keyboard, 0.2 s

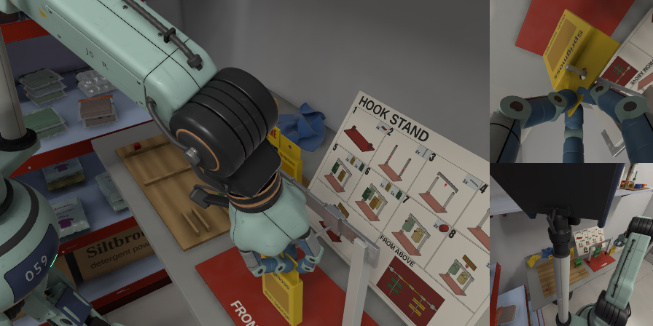R 39 433 388, 26 95 19, 80 -32 50, 5, tips 0 -3 144, 11 9 149, -11 9 149. Base. Camera 672, -2 58 82, 100 4 0

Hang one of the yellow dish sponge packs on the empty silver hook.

> d12 r1 w8 x3
